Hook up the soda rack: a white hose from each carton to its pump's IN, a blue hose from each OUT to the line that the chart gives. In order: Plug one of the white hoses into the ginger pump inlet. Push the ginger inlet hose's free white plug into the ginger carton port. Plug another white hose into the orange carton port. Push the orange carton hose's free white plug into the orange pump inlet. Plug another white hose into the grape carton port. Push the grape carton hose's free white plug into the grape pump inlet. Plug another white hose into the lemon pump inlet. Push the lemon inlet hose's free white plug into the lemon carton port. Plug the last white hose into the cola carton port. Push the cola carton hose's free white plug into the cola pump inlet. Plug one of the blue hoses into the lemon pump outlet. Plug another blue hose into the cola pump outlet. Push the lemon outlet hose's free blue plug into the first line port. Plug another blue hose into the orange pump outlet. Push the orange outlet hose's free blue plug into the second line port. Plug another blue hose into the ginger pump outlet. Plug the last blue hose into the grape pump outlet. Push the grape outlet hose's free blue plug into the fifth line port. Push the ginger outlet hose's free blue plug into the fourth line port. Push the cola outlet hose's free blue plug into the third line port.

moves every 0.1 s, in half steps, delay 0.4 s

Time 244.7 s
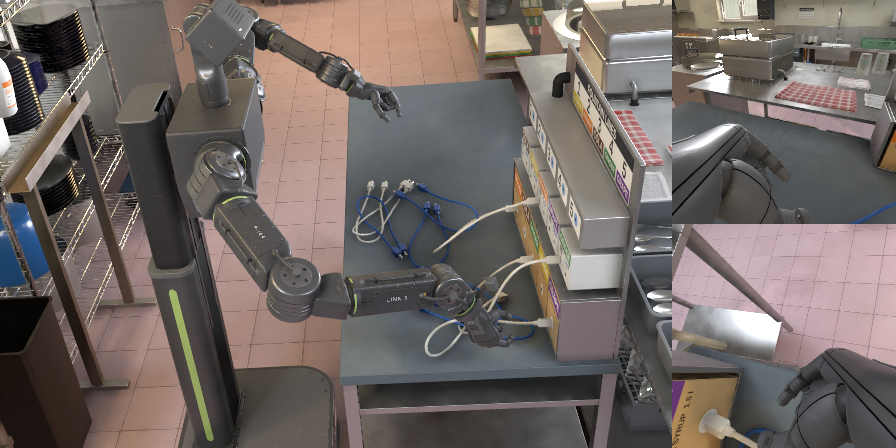C534 R562774554567546558506575434015t513520605i513559605m505536562r492534555l482533550e458723531 L516739734541576450422500437017t513481604i513440605m505463562r492466556l482467550e417682774

R440498553468470500500
R445498561468470500500
R447498564468470500500
R453498564468470500500
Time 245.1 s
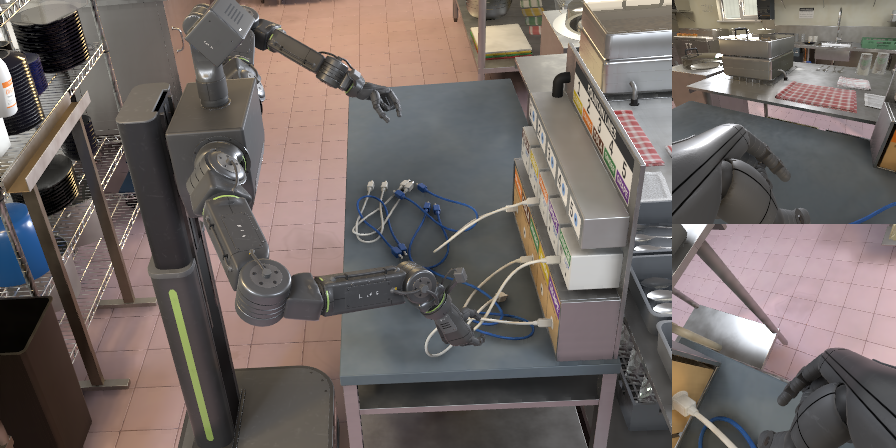C534 R545771554559555559517563425015t513520605i513559605m505536562r492534555l482533550e445716523 L516739734541576450422500437017t513481604i513440605m505463562r492466556l482467550e417682774

R463502563468470500500
R479504565468472500500
R498506567470472499500e540520520
R518504570468472500500
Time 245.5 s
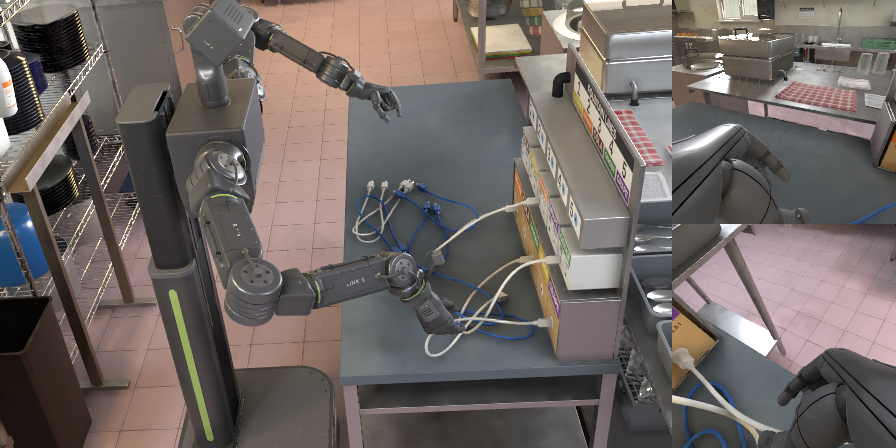C534 R537771562550564558528551419015t513520605i513559605m505536562r492534555l482533550e443715522 L517739734541576450422500437017t513481604i513440605m505463562r492466556l482467550e417682774

R532504573468470500500
R545502575468470500500
R549502577468472498500
R555502572468472498500
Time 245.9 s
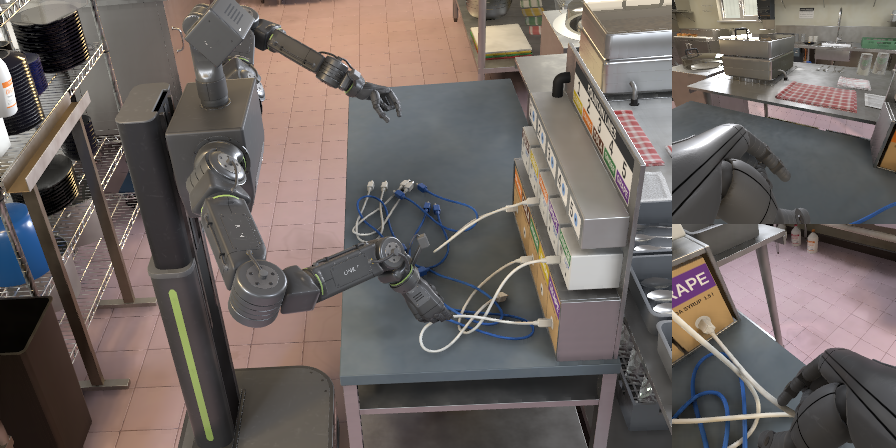C534 R533772572542574552541536416015t513520605i513559605m505536562r492534555l482533550e446717524 L516739734541576450422500437017t513481604i513440605m505463562r492466556l482467550e417682774

R558504566470474497500
R567510555472474499500
R576516546474476499500e570510564
R582520533476480499500
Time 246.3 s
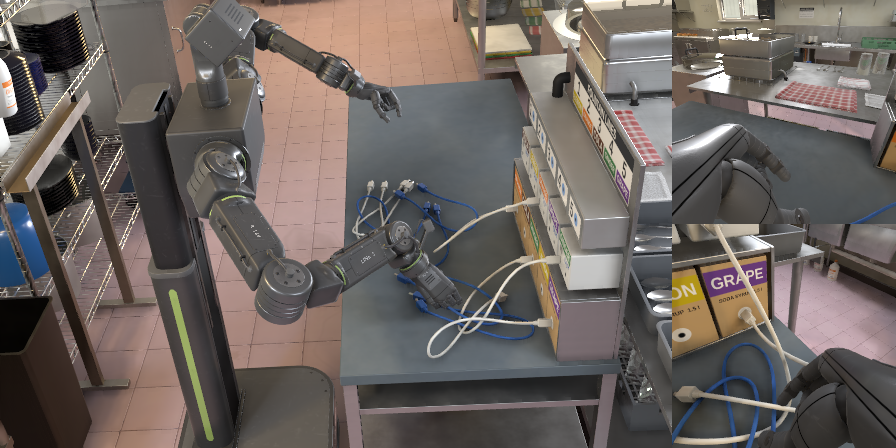C534 R539773583534583545555521419015t513520605i513559605m505536562r492534555l482533550e457722531 L517739734541576450422500437017t513481604i513440605m505463562r492466556l482467550e417682774

R581522521480484498500
R568518512486488498500
R551512504490490497500
R530506501
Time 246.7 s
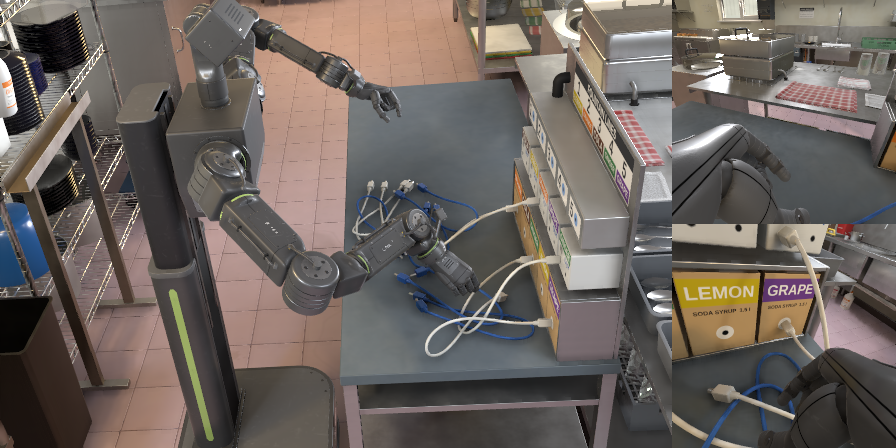C534 R549775593528589535566508426015t513520605i513559605m505536562r492534555l482533550e469726540 L517739734541576450422500437017t513481604i513440605m505463562r492466556l482467550e417682774

hold
hold
hold
hold
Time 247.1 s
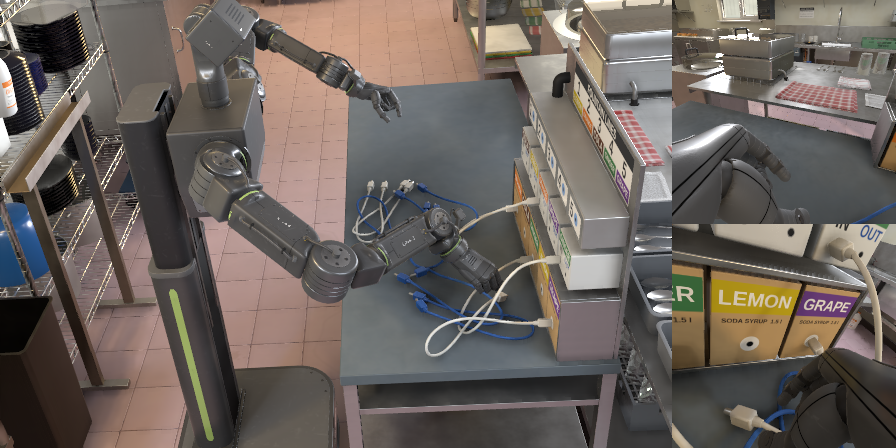C534 R561779596526592529572501431015t513520605i513559605m505536562r492534555l482533550e476727549 L517739734541576450422500437017t513481604i513440605m505463562r492466556l482467550e417682774

R500506504504504498500
R503512508508506497500i500499500
R509522511511510495500
R513530511515512492500
R513536511515514490500
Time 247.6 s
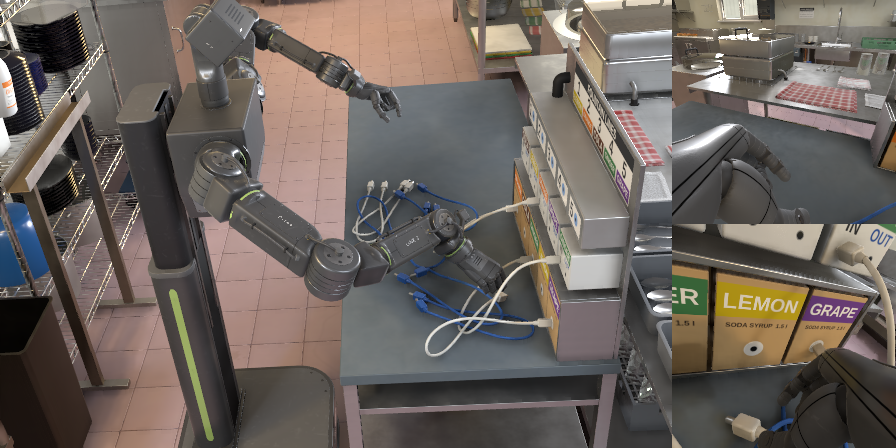C534 R563779596526592528573500432015t513520605i513559605m505536562r492534555l482533550e477727550 L517739734541576450422500437017t513481604i513440605m505463562r492466556l482467550e417682774

R511538511513512490500
R507540507511510493500e500520518
R502536504
R500530502
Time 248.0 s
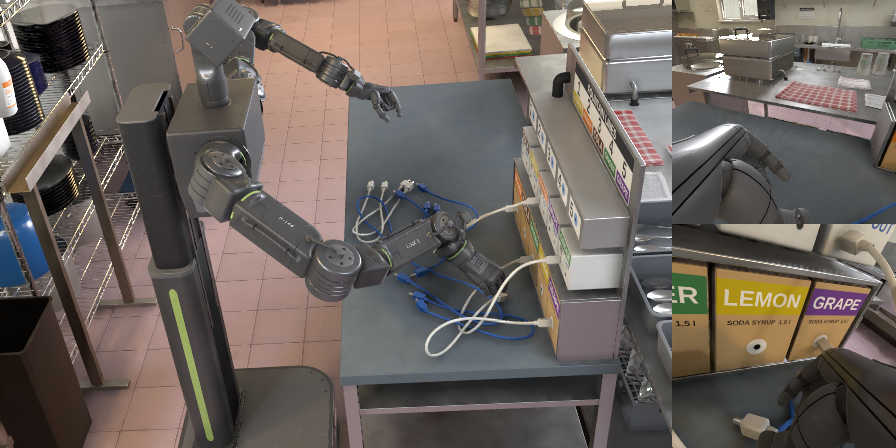C534 R564782597530590531570502429015t513520605i513559605m505536562r492534555l482533550e477729552 L517739734541576450422500437017t513481604i513440605m505463562r492466556l482467550e417682774

R500522500
R500512500
hold
hold
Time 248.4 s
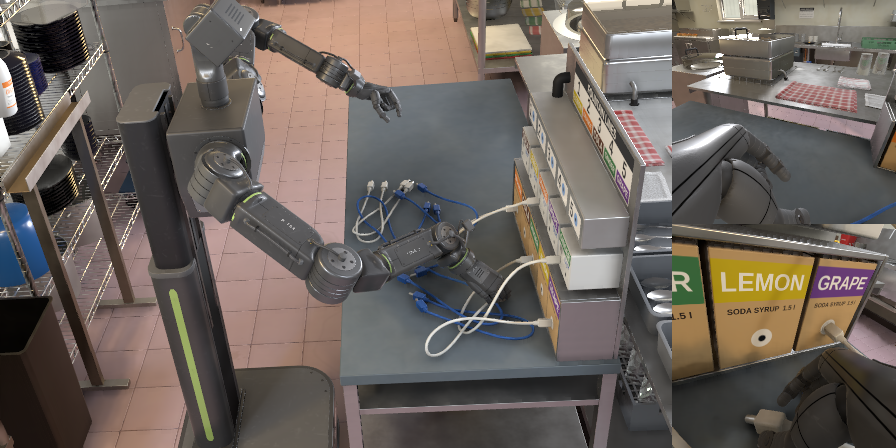C534 R566788599535587535566504425015t513520605i513559605m505536562r492534555l482533550e477733555 L517739734541576450422500437017t513481604i513440605m505463562r492466556l482467550e417682774

hold
Rt500503500i500498500
Rt500505500i500496500
Rt500505500i500496500
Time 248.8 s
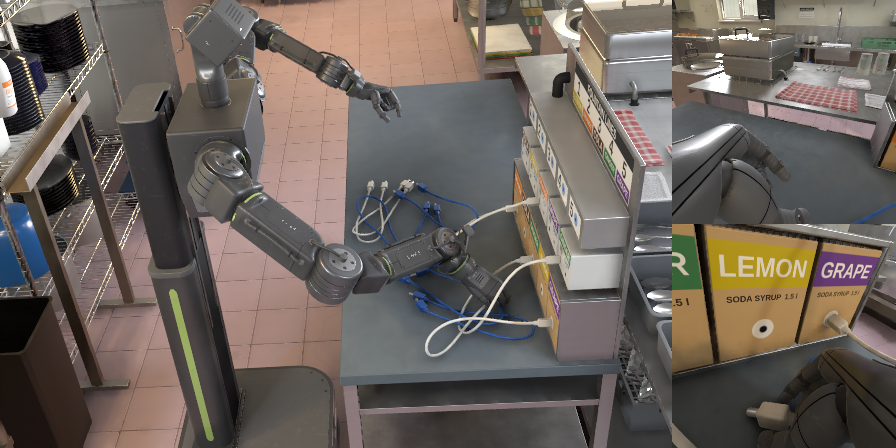C534 R567791599536586535566504425015t513520605i513559605m505536562r492534555l482533550e477734556 L517739734541576450422500437017t513481604i513440605m505463562r492466556l482467550e417682774

Rt500505500i500496500
Rt499505500i500496500
Rt499505500i500496500
Rt500502499i500498499
Rt501513496i502487496m500501499r500500499l500500499
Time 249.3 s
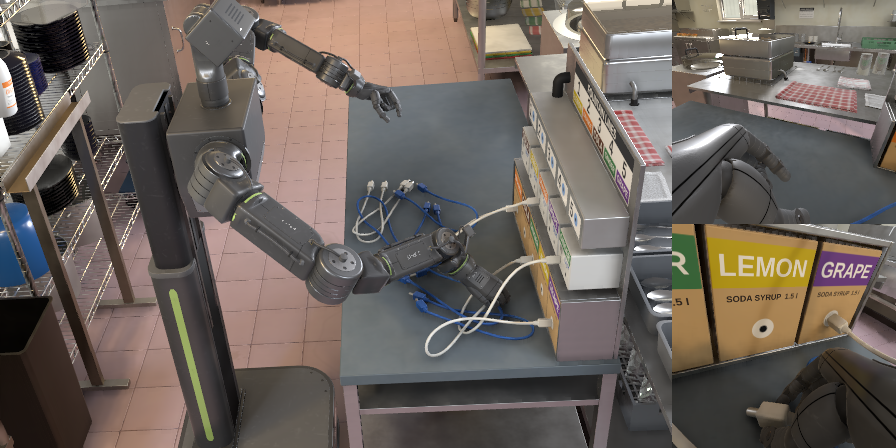C534 R567791599536586535566504425007t513525605i513555605m505536562r492534555l482533550e477734556 L517739734541576450422500437017t513481604i513440605m505463562r492466556l482467550e417682774

Rt503523491i504477491m500500498r500500497l500500498
Rt503529487i505472487m500500497l501500498
Rm500500497l501500498
Rm500500497r500500498l501500498
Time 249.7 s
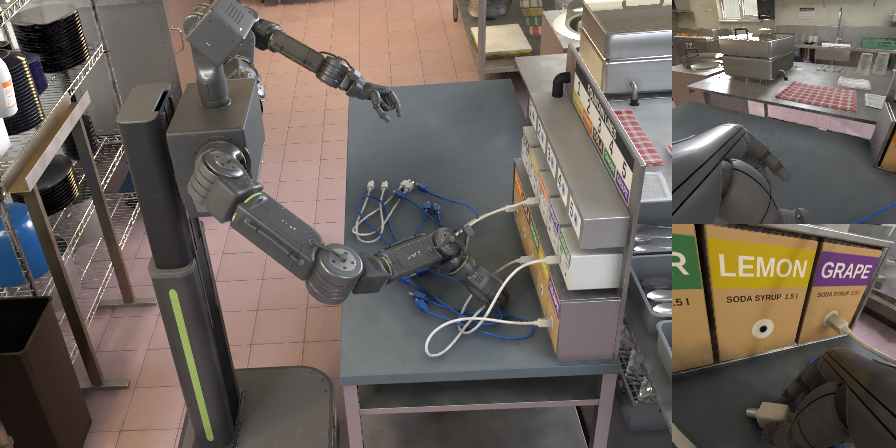C534 R567791599536586535566504425005t513527605i513554605m505536562r492534555l482533550e477734556 L517739734541576450422500437017t513481604i513440605m505463562r492466556l482467550e417682774

Rm500500497r500500498l500500498
Rr500500498l500500498
R498496498m500500497r500500498l500500498
R496482498
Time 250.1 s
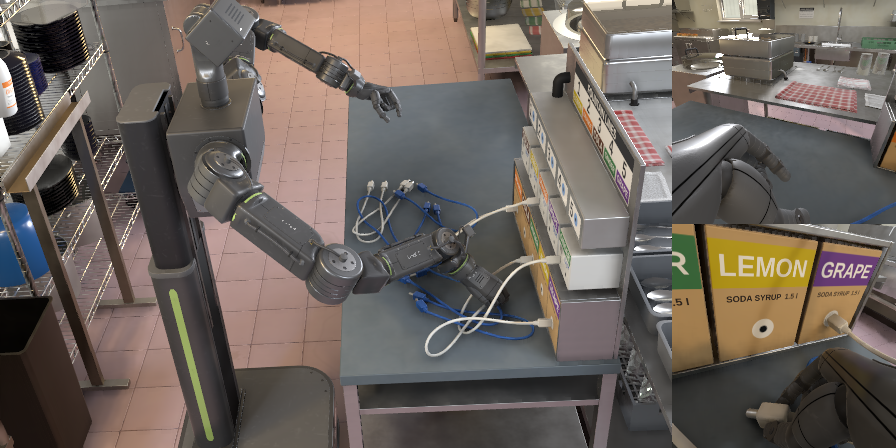C534 R567791599536586535566504425003t512528604i513552605m505536559r492534552l483533548e477734556 L517739734541576450422500437017t513481604i513440605m505463562r492466556l482467550e417682774

R494462499502500500500m500500498r500500498l500501498
R492444499506504499500
R492434499512510499500
R494438499518516500500m500501499r499501499l500501499
R496444500522520499500
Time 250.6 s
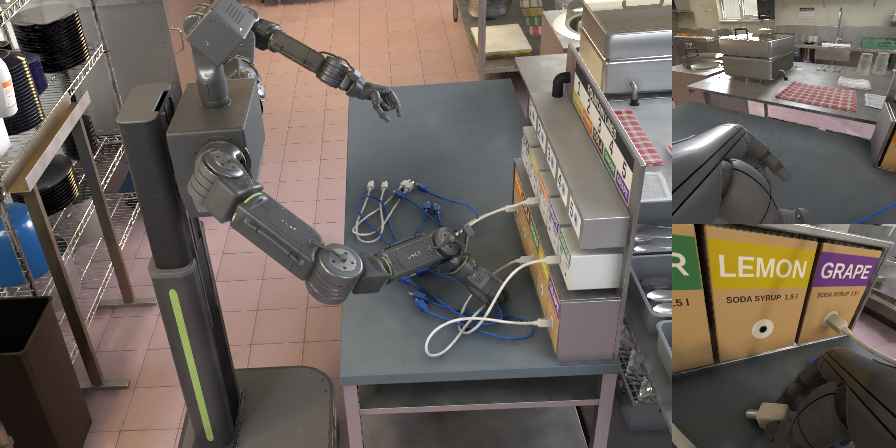C534 R566790599536587535566504425003t512529604i514552605m505536555r492534550l483533545e477734556 L517739734541576450422500437017t513481604i513440605m505463562r492466556l482467550e417682774

R498454500526524499500
R498460500528526499500e499492494
R498462500530526499500r500501499l500501500
R500464498530528499500
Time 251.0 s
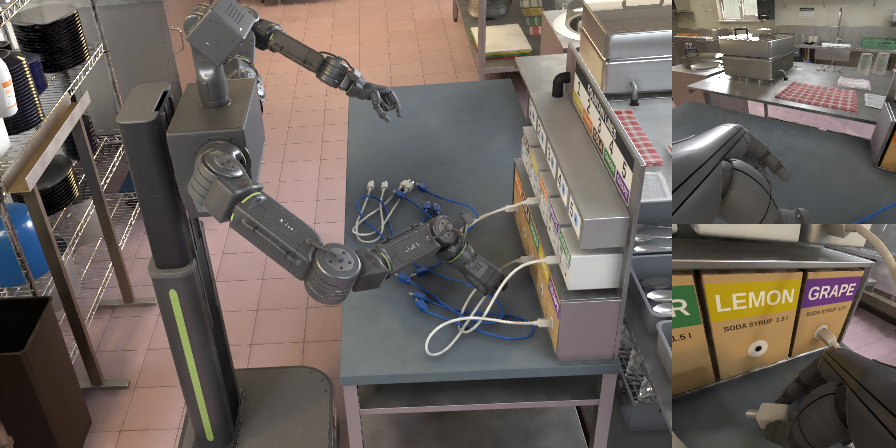C534 R566780599538584539561509421003t511529604i514552605m505537553r492535548l482534543e477731552 L516739734541576450422500437017t513481604i513440605m505463562r492466556l482467550e417682774

R498464498532528498500
R496466498530528499500
R496468500530528499500
R498468500530528499500
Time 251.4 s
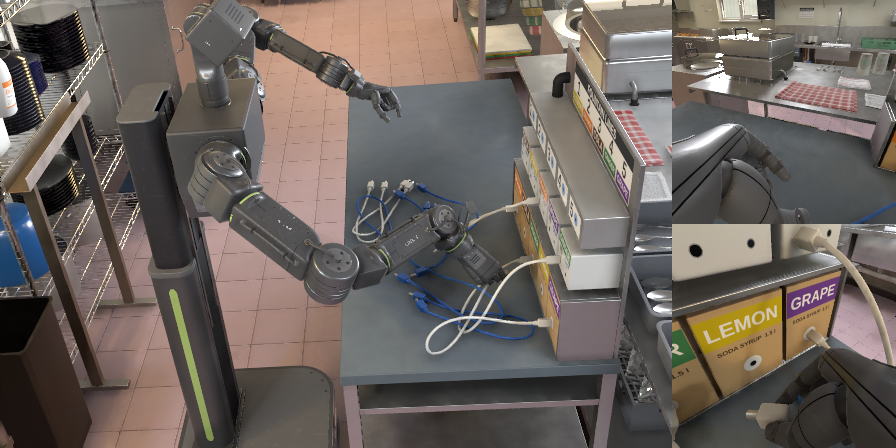C534 R566774600544578545551519416003t511529604i514552605m505537553r491535547l482535543e476730551 L517739734541576450422500437017t513481604i513440605m505463562r492466556l482467550e417682774

R500468500532528498500
R500466500532528498500
R500466498532526500500
R500466500530526499500e502498500
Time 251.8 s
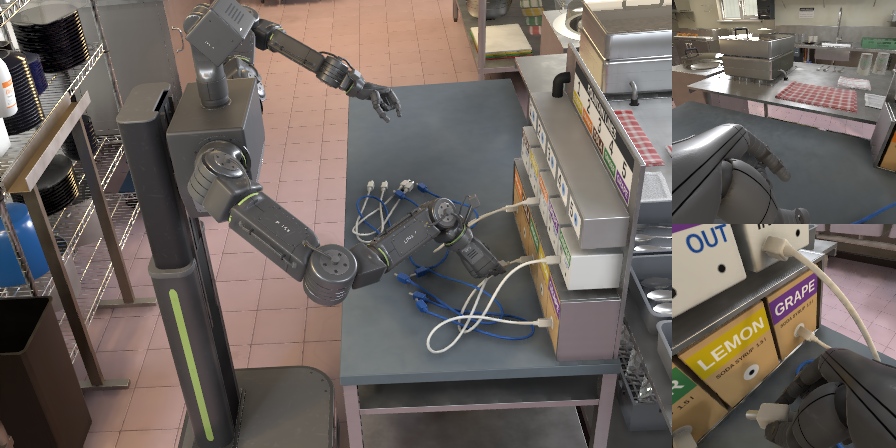C534 R566769600551570550538533414003t511529604i514552605m505537553r491536547l482535543e476731551 L517739734541576450422500437017t513481604i513440605m505463562r492466556l482467550e417682774

R504466500530528499500
R508464499530528499500
R514464498530528499500
R518464500532528498500
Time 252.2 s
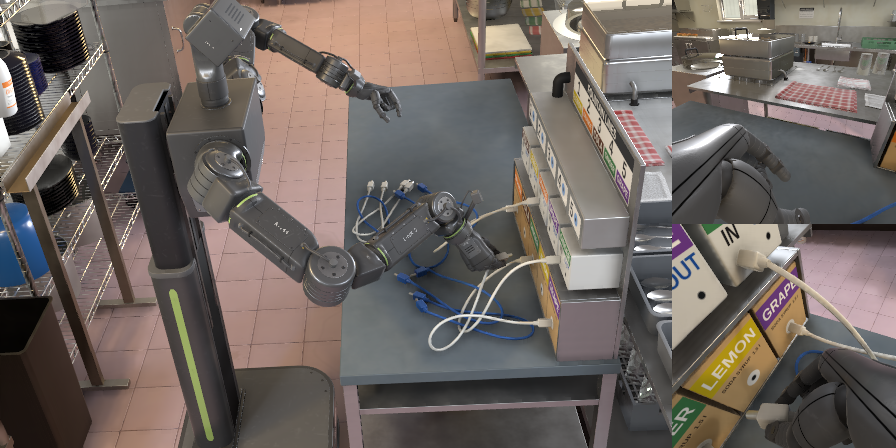C534 R567762600561560553524550417003t511529604i514552605m505537553r491536547l482535543e475731551 L517739734541576450422500437017t513481604i513440605m505463562r492466556l482467550e417682774

R522464501532528498500
R526462499530528499500
R530462499530526499500
R532464498528524499500
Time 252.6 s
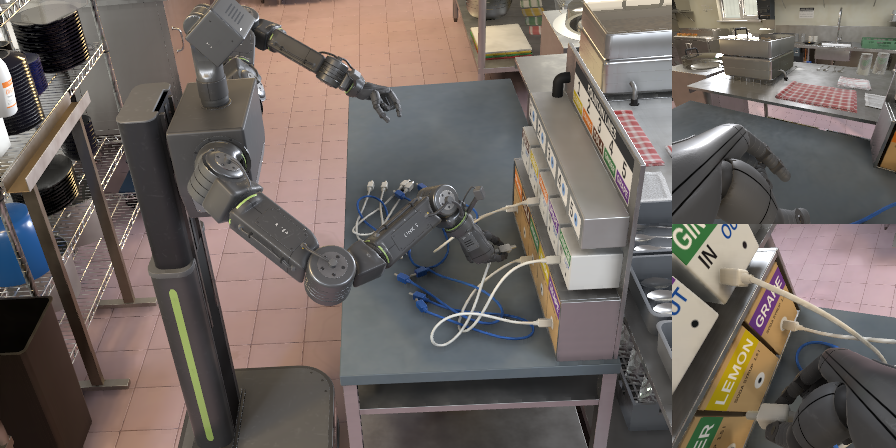C534 R568757600568552552513561422003t511529604i514552605m505537553r491536547l482535543e476731551 L517739734541576450422500437017t513481604i513440605m505463562r492466556l482467550e417682774

R536468500524522499500t506528487
R538474500520518498500
R538484500514512498500
R534492498
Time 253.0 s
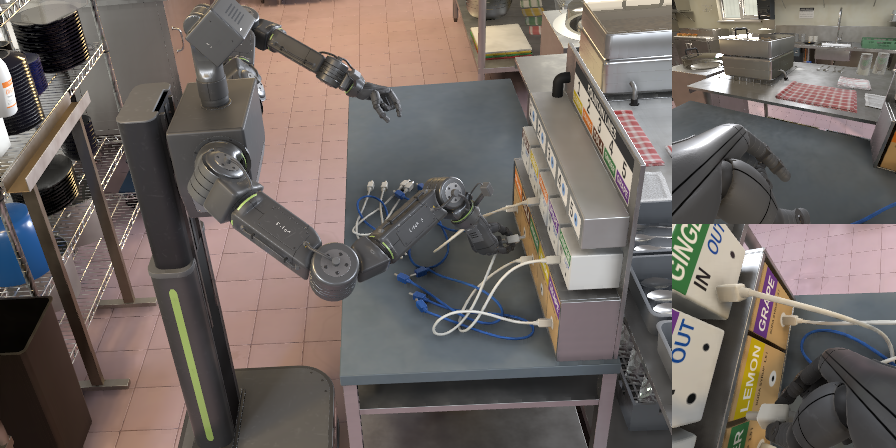C534 R573751600576542549503574432003t510529604i514552605m505537553r491536547l482535543e478731554 L517739734541576450422500437017t513481604i513440605m505463562r492466556l482467550e417682774

R524496497502504500500
hold
hold
hold
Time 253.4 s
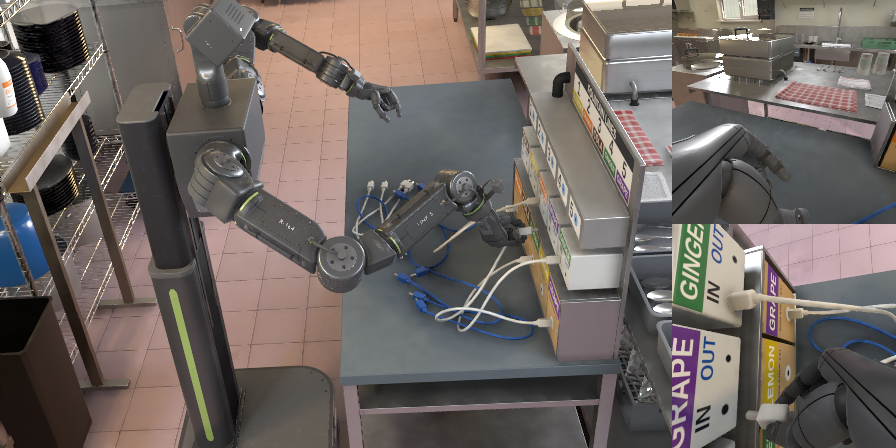C534 R579747600581536546496581442003t511529604i514552605m505537553r491536547l482535543e481730559 L517739734541576450422500437017t513481604i513440605m505463562r492466556l482467550e417682774

hold
R500498498500502498500e502494500
R502496498502504498500
R504496498502506498500
